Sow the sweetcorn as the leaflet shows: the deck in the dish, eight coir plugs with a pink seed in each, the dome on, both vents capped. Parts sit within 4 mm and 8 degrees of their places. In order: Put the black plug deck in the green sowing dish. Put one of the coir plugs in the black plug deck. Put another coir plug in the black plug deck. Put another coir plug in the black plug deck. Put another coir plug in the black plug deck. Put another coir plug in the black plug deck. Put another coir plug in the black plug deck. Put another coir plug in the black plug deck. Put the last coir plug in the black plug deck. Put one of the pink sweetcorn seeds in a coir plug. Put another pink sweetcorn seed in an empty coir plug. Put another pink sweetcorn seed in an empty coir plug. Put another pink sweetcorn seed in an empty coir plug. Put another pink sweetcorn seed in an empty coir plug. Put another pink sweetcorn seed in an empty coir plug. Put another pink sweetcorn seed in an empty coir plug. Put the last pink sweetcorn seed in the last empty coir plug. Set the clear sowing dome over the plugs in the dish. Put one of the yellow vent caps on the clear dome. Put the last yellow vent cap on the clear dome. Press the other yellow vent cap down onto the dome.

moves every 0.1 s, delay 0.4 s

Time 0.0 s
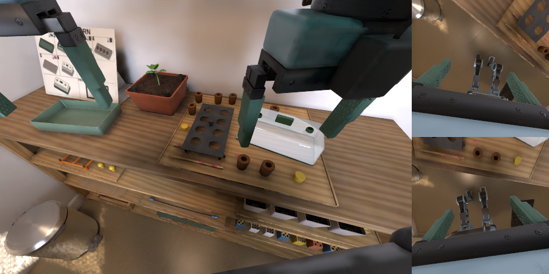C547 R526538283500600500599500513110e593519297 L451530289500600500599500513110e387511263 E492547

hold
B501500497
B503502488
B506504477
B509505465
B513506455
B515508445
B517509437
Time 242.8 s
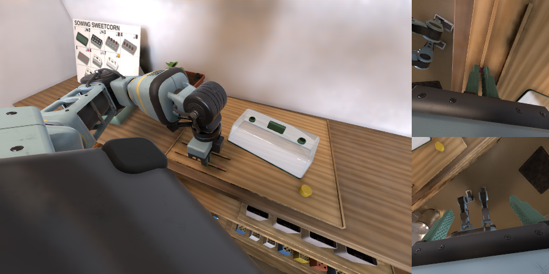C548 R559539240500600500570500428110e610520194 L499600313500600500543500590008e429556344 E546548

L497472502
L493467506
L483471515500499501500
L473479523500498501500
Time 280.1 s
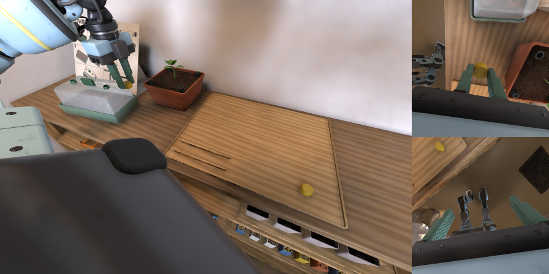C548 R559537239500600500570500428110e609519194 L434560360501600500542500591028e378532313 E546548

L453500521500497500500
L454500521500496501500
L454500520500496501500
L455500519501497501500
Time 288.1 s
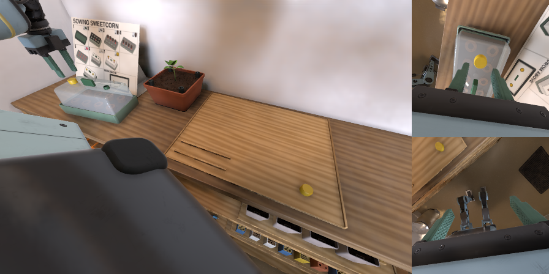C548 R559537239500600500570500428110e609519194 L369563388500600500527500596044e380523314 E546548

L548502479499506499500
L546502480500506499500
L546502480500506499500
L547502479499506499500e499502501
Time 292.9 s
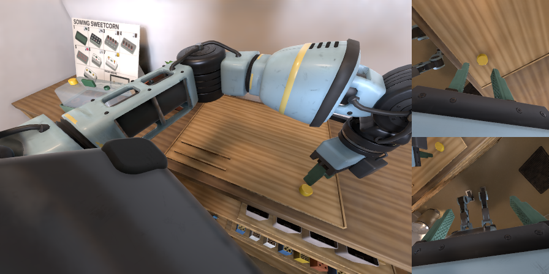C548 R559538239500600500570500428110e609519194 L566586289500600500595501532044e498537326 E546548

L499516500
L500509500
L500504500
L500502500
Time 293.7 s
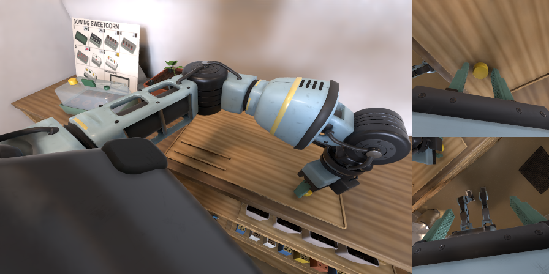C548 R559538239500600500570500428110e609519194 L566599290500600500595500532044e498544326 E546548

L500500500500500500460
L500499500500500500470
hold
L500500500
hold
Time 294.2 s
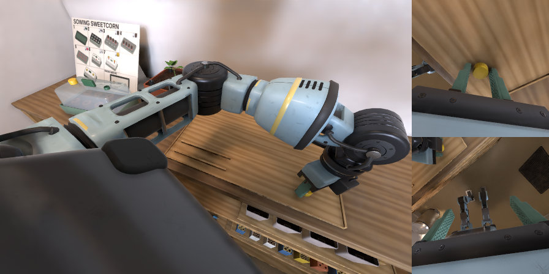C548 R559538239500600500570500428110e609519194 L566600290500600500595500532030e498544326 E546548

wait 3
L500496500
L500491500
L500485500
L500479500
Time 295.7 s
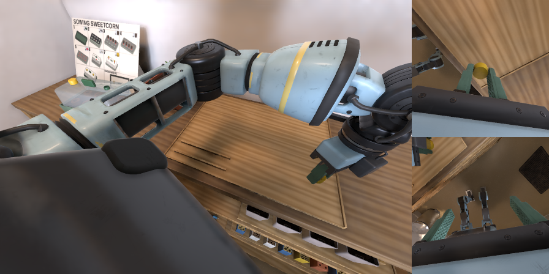C548 R559538239500600500570500428110e609519194 L564580291500600500594500533028e497535327 E546548

Re500500500 L459493525500492501500e458496520
L459494525500492500500
L458494525500492501500
L457495525500493501500
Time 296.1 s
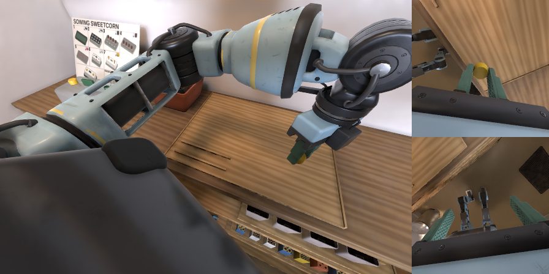C548 R559538239500600500570500428110e610519194 L550572299500600500591500541028e485531335 E546548

L457494524500493501500
L456494524500492500500
L456494524500492500500e449501504
L456494524500492501500
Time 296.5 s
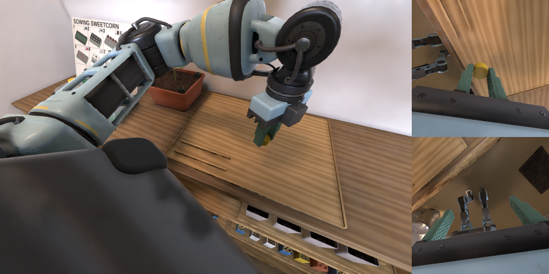C548 R559537239500600500570500428110e610519194 L532569310500600500585500552028e467530343 E546548

L458493523500493501500
L459494522500493500500
L458494523500492500500
L457493523500492501500
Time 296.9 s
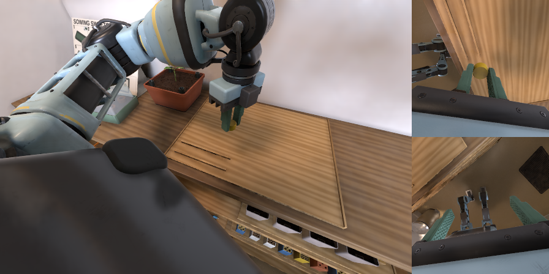C548 R559538239500600500570500428110e610519194 L513567320501600500579499562028e445532346 E546548

L457493524500492501500
L458494524500493500500
L457495524500493500500
L457495524500492501500
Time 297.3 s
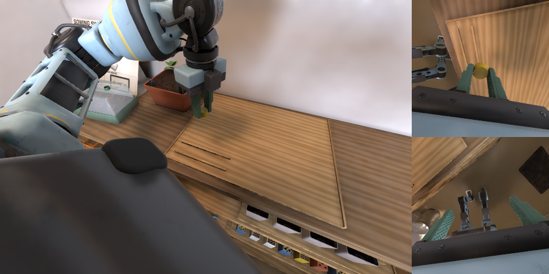C548 R559538239500600500570500428110e610519194 L492564332500600500570500571028e420534343 E546548

L457497525500492501500
L457498525500493500500
L456499524500493500500
L457499522500493501500
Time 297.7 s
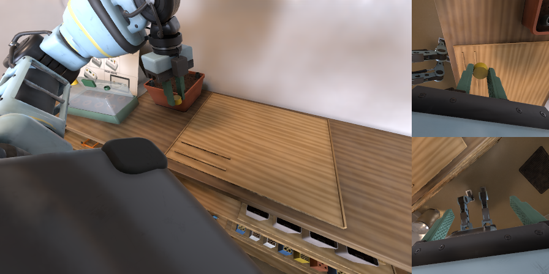C548 R559538239500600500570500428110e610519194 L476561341501600500563500578028e406536337 E546548

L460499520501493501500
L464499519501494500500
L463499519500494500500
L461499521500493500500
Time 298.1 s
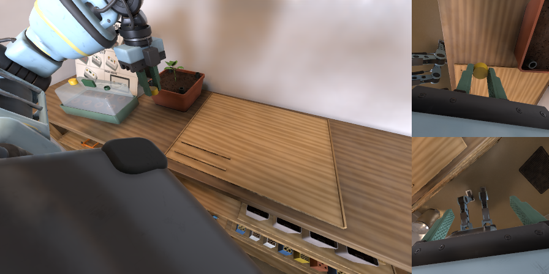C548 R559538239500600500570500428110e610519194 L457561351500600499554500584028e392538329 E546548

L458500523500493501500e487497484
L457501523500493501500
L457501523500493500500e489489485
L457500523501493500500e490484485
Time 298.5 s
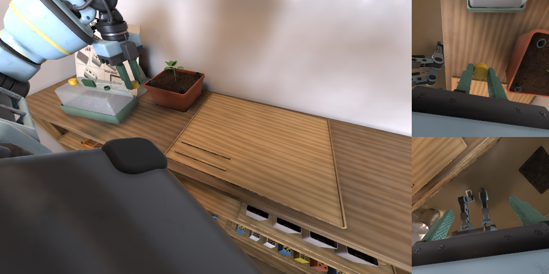C548 R559538239500600500570500428110e610519194 L440560360500600500546500589028e384539321 E546548

L460500521501493501500e493483488
L465500519501494500500e496484492
L472503516501495500500e498485494
L479506512e499488495
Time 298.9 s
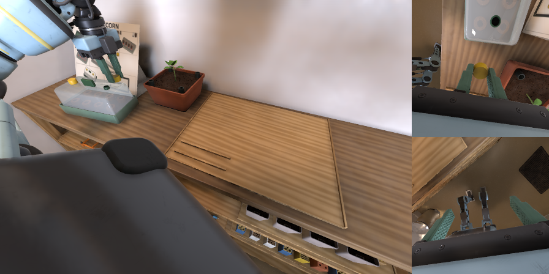C548 R559537239500600500570500428110e609519194 L422560370501600499536501593028e378536315 E546548

L487507507500498501500
L494507503e499492496
L498506501
hold
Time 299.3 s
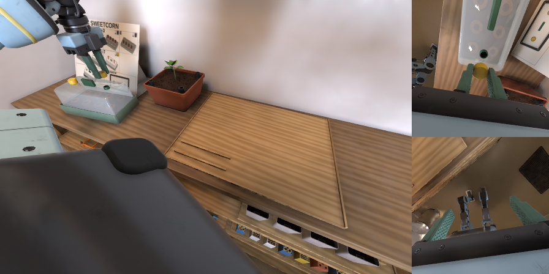C548 R559537239500600500570500428110e609519194 L407561377500600500528500596028e376529311 E546548

hold
L500501500
L500504500
L500507500
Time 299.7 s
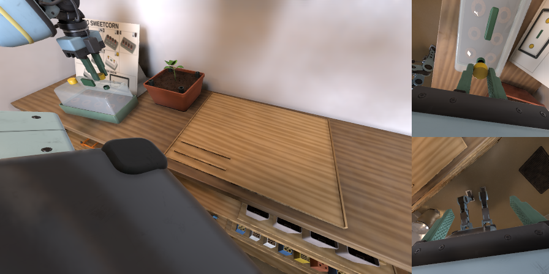C548 R559537239500600500570500428110e609519194 L405563378499600500527500596028e376526309 E546548

L500511500
L500514500
L499513500
L499509500
hold
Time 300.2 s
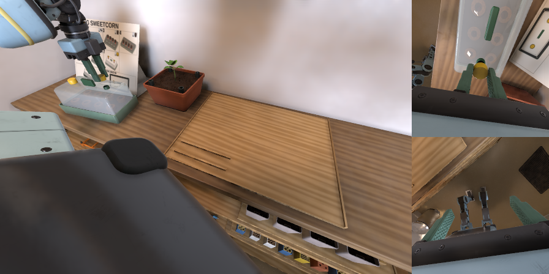C548 R559537239500600500570500428110e609519194 L405565378499600500527501596028e376526309 E546548

L500501500
hold
hold
L501500500
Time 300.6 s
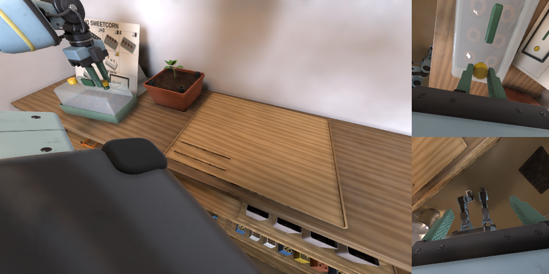C548 R559537239500600500570500428110e609519194 L404570378500600500527500596028e375526308 E546548

hold
L502501501
L501502501
L500503500
L500503499
L500503500
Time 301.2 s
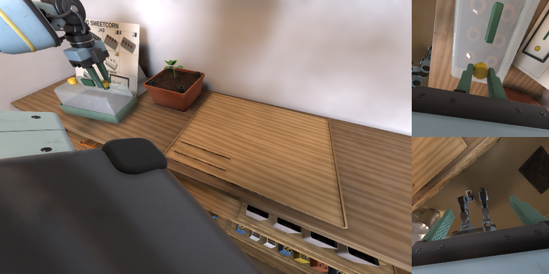C548 R559537239500600500570500428110e609519194 L405570378500600500527500596028e375526308 E546548

L500503501
L500504501
L501504500
L501503499
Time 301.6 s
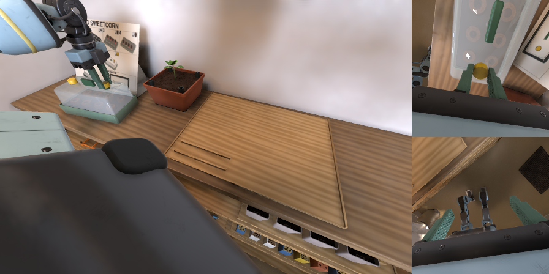C548 R559537239500600500570500428110e609519194 L405571379499600500527500596028e375526308 E546548

L500500500
L500500500
hold
hold
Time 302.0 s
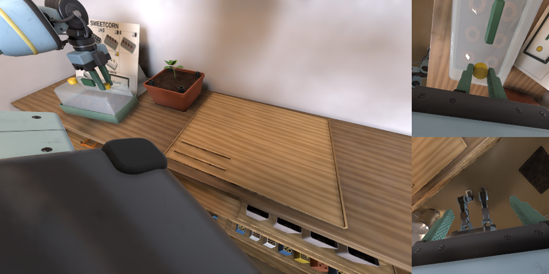C548 R559537239500600500570500428110e609519194 L405573379499600500527500596028e375526308 E546548

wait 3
L500501500
L500503500
L500504500
L500505500
hold
hold
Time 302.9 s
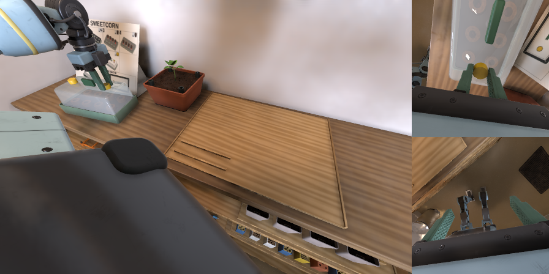C548 R559537239500600500570500428110e609519194 L405573379500600500527500596028e375526308 E546548

hold
hold
hold
L500500500500500500500
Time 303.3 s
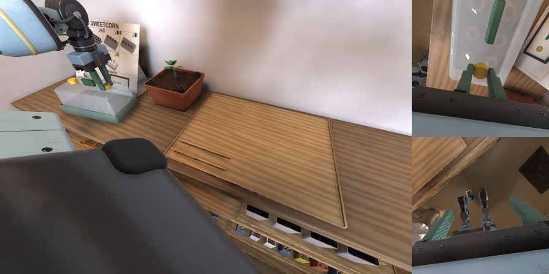C548 R559537239500600500570500428110e609519194 L405573379499600500527500596028e375526308 E546548

hold
hold
hold
L500500500500500500514
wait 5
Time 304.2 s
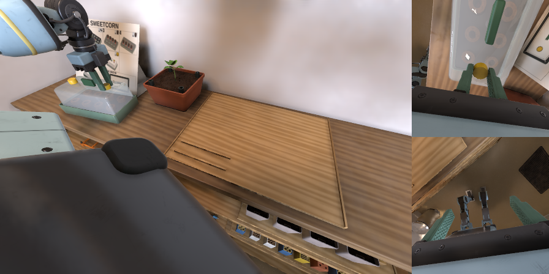C548 R559537239500600500570500428110e609519194 L405573379500600500527500596033e375526308 E546548

L500499500
L500496500
L500488500
L499481500500500500496
L492477502
L484478504500500500491
L474487507
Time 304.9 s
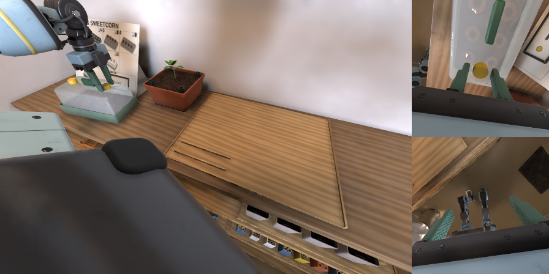C548 R559537239500600500570500428110e609519194 L405572379500600500527500596042e375526308 E546548

L466497510500500500491
L463500511
L463500511500500500492
L464500510
